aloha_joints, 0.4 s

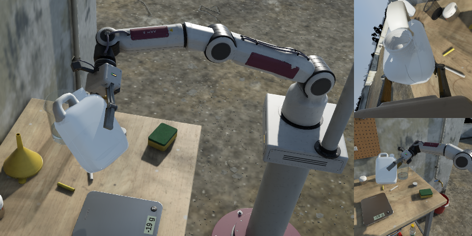R joints -18 64 31 -116 -78 -40, 660 468 198, -12 89 -44, 68 -25 -69, 90. Camera 386 1376 1033, 5 -77 -64, -99 -14 9
[-0.318, 1.118, 0.548, -2.018, -1.366, -0.697, 0.62]

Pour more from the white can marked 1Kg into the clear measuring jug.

[-0.389, 1.082, 0.589, -2.136, -1.290, -0.927, 0.54]
